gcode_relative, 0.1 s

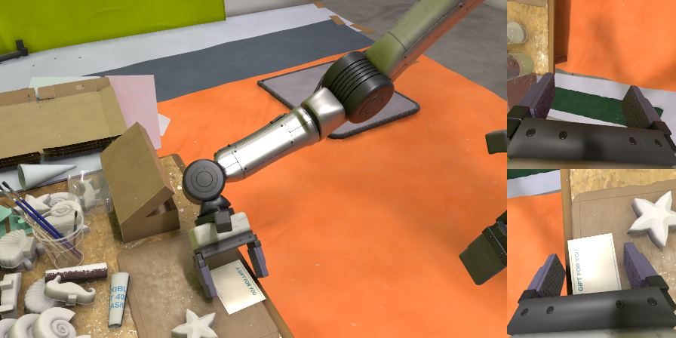R 594 -289 24, 14 72 -68, 98 -18 1, 83. L 439 39 248, 8 -35 -93, -95 25 -18, 94. Camera 920 178 670, -50 -64 -59, -79 61 0

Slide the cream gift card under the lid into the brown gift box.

T1 G91 G1 X0.3 Y0.0 Z1.0
